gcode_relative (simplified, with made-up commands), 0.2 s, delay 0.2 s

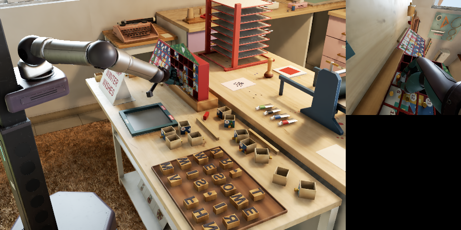R 660 -185 82, 81 -23 -53, 28 96 2, 7, tips 15 31 124, 15 63 126, 6 44 74, -10 40 66, -22 39 60. Base. Camera -401 -1379 788, 57 67 -49, 75 -66 -3

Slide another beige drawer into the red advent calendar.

G91 G1 X-5.7 Y1.0 Z2.4 A0.0 B0.0 C0.0 S7.2
